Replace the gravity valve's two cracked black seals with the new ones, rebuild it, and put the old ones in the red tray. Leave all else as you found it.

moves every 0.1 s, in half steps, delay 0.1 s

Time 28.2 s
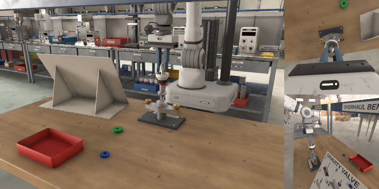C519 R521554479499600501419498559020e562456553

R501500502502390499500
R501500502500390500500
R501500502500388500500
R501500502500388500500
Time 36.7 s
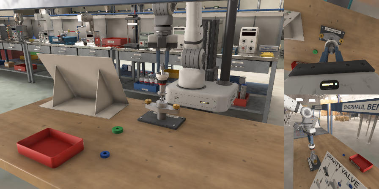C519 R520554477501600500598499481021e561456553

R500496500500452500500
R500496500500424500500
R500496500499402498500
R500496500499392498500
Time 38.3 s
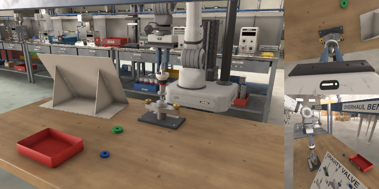C519 R521554479499600501414499550021e561456553

R501496502500390500500
R499496503500390500500
R499496503500390500500
R499496503500390500500
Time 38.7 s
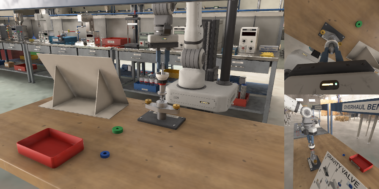C519 R520554479499600500404499474021e561456553

R499494503500390500500
R499494503501390502500
R501494502500390500500
R501494502500390500500
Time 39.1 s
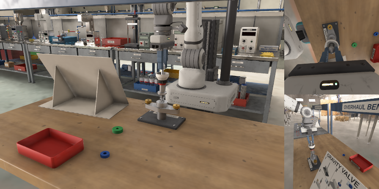C519 R519554479499600500451499413020e561456553

R501494502500390500500
R501494502500390500500
R501494502500392500500
R501494502500412500500
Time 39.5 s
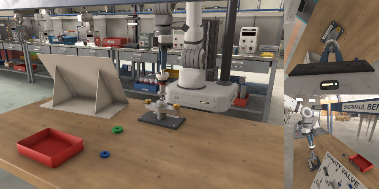C519 R519554478500600499528499404020e561456553

R501494502500436500500
R501494502499464498500
hold
hold
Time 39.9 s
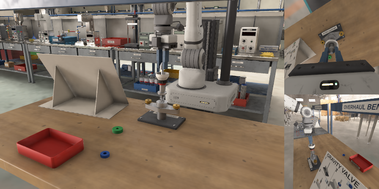C519 R519554478501600499564499423020e562456553

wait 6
R501500502
hold
hold
hold
R501498502500500500514
R501498502500500500510
hold
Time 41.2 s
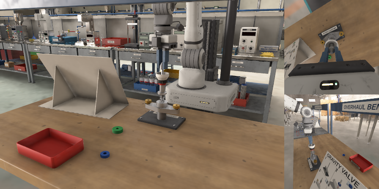C519 R519554478501600499563499423020e561456553

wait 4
R500500500
hold
hold
hold
R500498500500522500500
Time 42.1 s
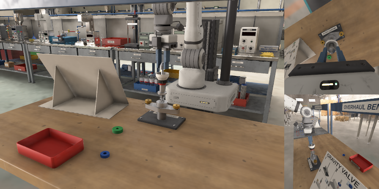C519 R519553478501600499563499423030e562456553

R500496500500548500500
R500496500500576500500
R500498500500598500500
R500500500500608500500
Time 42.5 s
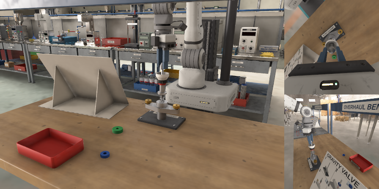C519 R519553478500600498536498407030e562456553

R500500500500610500500
R500500500500610500500
R500500500500610500500
R500500500500610500500
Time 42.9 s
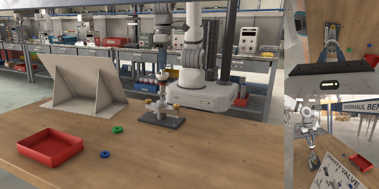C519 R520553479499600499460498409030e562456553

R501498502502610499500
R501500502502610499500
R498500501500610500500
R500500500500610500500
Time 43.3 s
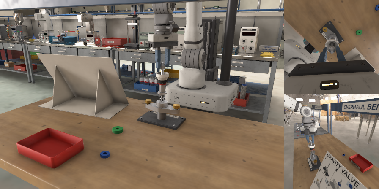C519 R520553479499600500406499465030e562456553

R500500500500610500500
R500500500500610500500
R500500500500610500500
R500500500500610500500
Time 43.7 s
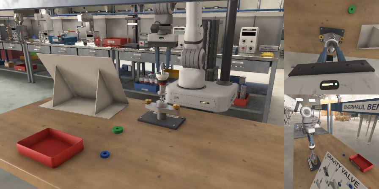C519 R521553479499600501410499543030e562456553

R500500500500610500500
R500500500500610500500
R500500500500610500500
R500500500500610500500
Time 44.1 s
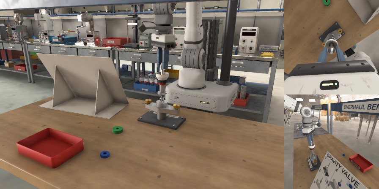C519 R521553478500600501467499594030e562456553

R500500500500610500500
R500500500500610500500
R500500500500610500500
R500500500500610500500
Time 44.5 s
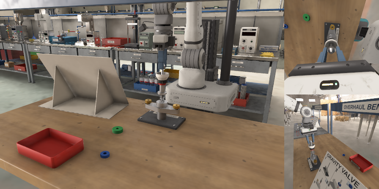C519 R521553478501600501545498589030e562456553

R500500500500610500500
R500498500500610500500
R500498500500608500500
R500500500500588500500
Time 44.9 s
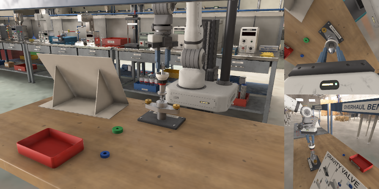C519 R520553477502600500592498540030e561456553

R500500500500564500500
R500500500500534500500
R500500500500512500500
hold
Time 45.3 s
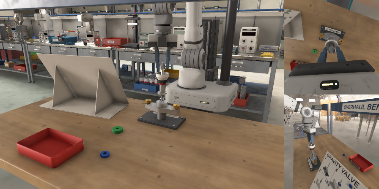C519 R520553477502600500598498482030e561456553

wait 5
R500500500500500500493
hold
hold
hold
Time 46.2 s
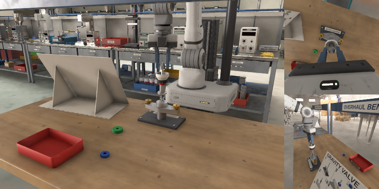C519 R520553477502600500598498482027e561456553

R500500500500500500493
hold
hold
hold
R500500500498500501493
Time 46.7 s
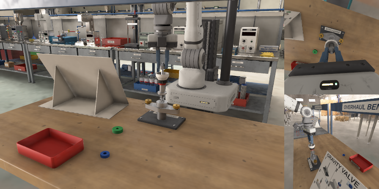C519 R520553477502600500598498482020e561456553

R500500500498500501504
hold
hold
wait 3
R500500500500478500500
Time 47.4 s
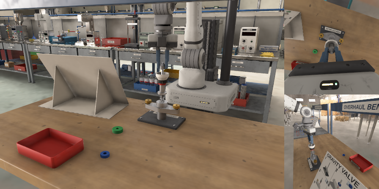C519 R520553477501600499598499482020e562456553

R500500500500452500500
R501500502500424500500
R501500502500404500500
R501500502500392500500
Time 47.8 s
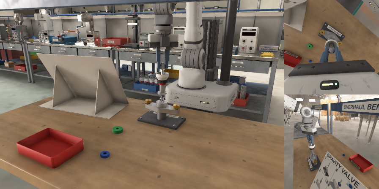C519 R520553477501600499598499522020e562456553

R501500502500390500500
R501500502500390500500
R501500502500390500500
R501500502500390500500
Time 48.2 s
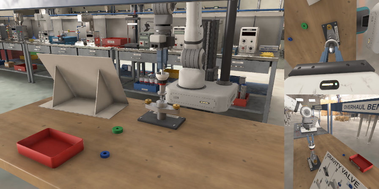C519 R521553477501600500553499585020e562456553

R501498502500390500500
R501498502500390500500
R501498502500390500500
R501498502500390500500
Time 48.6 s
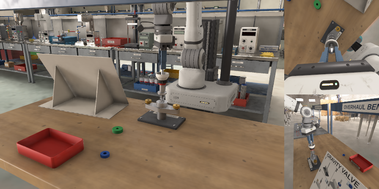C519 R521553478500600501476499597020e562456553

R501498502500390500500
R501498502500390500500
R501498502500390500500
R501498502500388500500
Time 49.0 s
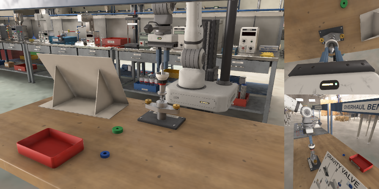C519 R521553479499600501414499551020e562456553

R501498502500388500500
R501498502500390500500
R499498503500390500500
R499498503500390500500
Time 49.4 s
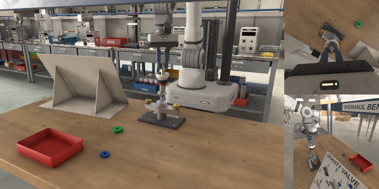C519 R520553479499600500404499474020e562456553

R499498503500390500500
R499498503500390500500
R499498503500390500500
R499498503500390500500
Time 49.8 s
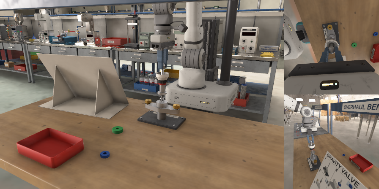C519 R520553479499600499452499413020e562456553

R499496503500390500500
R499496503500390500500
R498496501500394500500
R498496501500412500500
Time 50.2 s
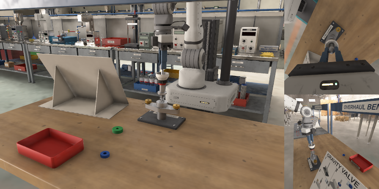C519 R519553478500600499528499404020e562456553

R500498500500434500500
R500498500500464500500
hold
hold
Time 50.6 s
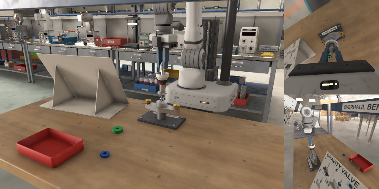C519 R519553478501600499563499423020e562456553

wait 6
R500496500
hold
R500494500
hold
R500492500
R500500500
hold
hold
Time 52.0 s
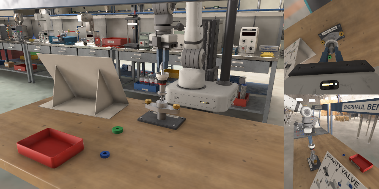C519 R519553478501600499563499423020e562456553

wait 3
R500500500500500500514
R500500500500500500510
hold
hold
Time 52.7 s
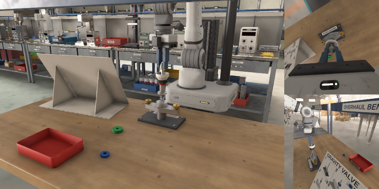C519 R519553478501600499563499423026e562456553

hold
hold
R501500502500522500500
R501498502500548500500
R500498500500576500500
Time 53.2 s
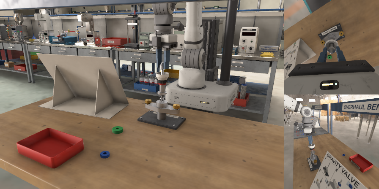C519 R519553478501600499562499422030e562456553

R500500500500596500500
R500500500500608500500
R500498500500610500500
R500498500500610500500
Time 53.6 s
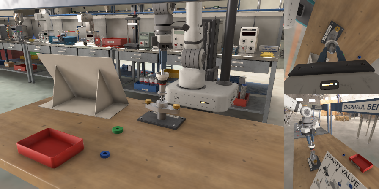C519 R519553479500600499498499400030e562456553

R500500500500610500500
R500500500500610500500
R500500500500610500500
R500500500500610500500
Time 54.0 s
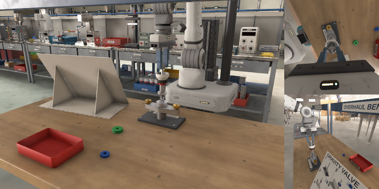C519 R520553479499600499435499424030e562456553

R500500500500610500500
R500500500502610499500
R500500500502610499500
R500500500500610500500
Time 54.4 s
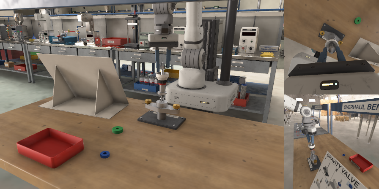C519 R521553479499600501400499504030e562456553

R500500500500610500500
R500498500500610500500
R498500501500610500500
R500500500500610500500
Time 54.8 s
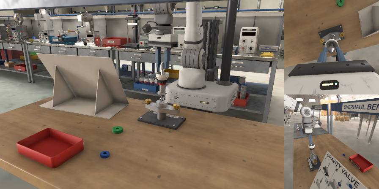C519 R521553479500600501433499574030e562456553

R501500502500610500500
R500500500500610500500
R500500500500610500500
R500498500500610500500
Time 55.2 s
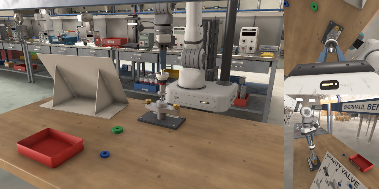C519 R521553478501600501506499600030e562456553

R500498500500610500500
R500500500500610500500
R500500500500610500500
R500500500500610500500
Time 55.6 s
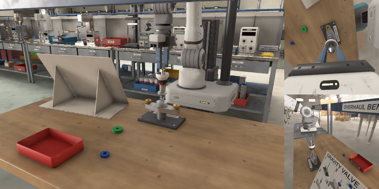C519 R521553477502600501576498565030e562456553

R500500500500608500500
R501500502500588500500
R501500502500564500500
R500498500500536500500
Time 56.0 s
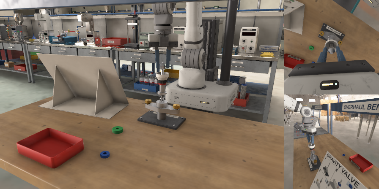C519 R520553477502600499600498497030e562456553

hold
hold
hold
R500500500500498500493
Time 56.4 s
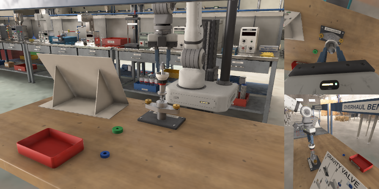C519 R520553477502600499598498481030e562456553

hold
hold
R500500500500500500493
hold
